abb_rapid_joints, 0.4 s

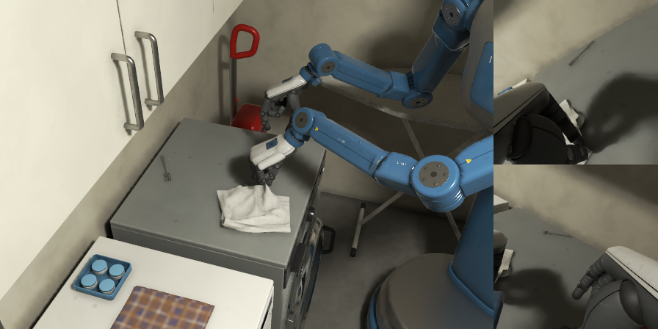R joints -16 24 28 129 22 -82 37, 523 -535 975, 17 18 -97, 76 -65 1, 30, tips 21 30 177, 22 102 178, 9 62 106, -14 57 94, -30 55 85. L joints 56 -14 -88 66 23 -67 63, 649 -391 892, 1 0 -100, -90 43 -1, 0, tips 21 -56 177, 23 -74 179, 9 -64 89, -14 -61 79, -31 -60 72. Torso joints 534. Camera 1300 740 2044, -35 -68 -64, -89 46 0
T_ROB_R: MoveAbsJ [-15.9,23.5,27.7,129.1,21.6,-81.7,37.4], vmax, fine, tool0;
T_ROB_R: g_MoveTo 30.1;
T_ROB_R: Set_thumb [21.2,30.4,176.8];
T_ROB_R: Set_index [21.6,101.9,177.6];
T_ROB_R: Set_middle [9.1,61.7,105.6];
T_ROB_R: Set_ring [-14.0,56.7,94.2];
T_ROB_R: Set_little [-29.9,55.5,84.8];
T_ROB_L: MoveAbsJ [56.5,-14.2,-87.8,66.0,22.8,-66.8,63.3], vmax, fine, tool0;
T_ROB_L: g_MoveTo 0.0;
T_ROB_L: Set_thumb [20.9,-56.0,177.4];
T_ROB_L: Set_index [23.3,-74.3,178.7];
T_ROB_L: Set_middle [9.1,-64.5,88.7];
T_ROB_L: Set_ring [-14.1,-60.8,79.3];
T_ROB_L: Set_little [-31.3,-59.7,72.0];
Set_torso [533.6];

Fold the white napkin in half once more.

T_ROB_R: g_MoveTo 30.4;
T_ROB_R: Set_thumb [21.3,30.5,177.0];
T_ROB_R: Set_index [21.5,101.8,177.5];
T_ROB_R: Set_middle [9.0,62.1,105.1];
T_ROB_R: Set_ring [-14.8,56.7,93.8];
T_ROB_R: Set_little [-30.0,55.0,84.6];
T_ROB_L: MoveAbsJ [57.1,-13.8,-87.3,67.1,23.7,-67.2,62.5], vmax, fine, tool0;
T_ROB_L: g_MoveTo 0.5;
T_ROB_L: Set_thumb [24.0,-86.6,165.5];
T_ROB_L: Set_index [29.1,-44.5,166.2];
T_ROB_L: Set_middle [9.1,-64.2,89.1];
T_ROB_L: Set_ring [-14.7,-60.4,79.5];
T_ROB_L: Set_little [-30.7,-59.5,72.3];
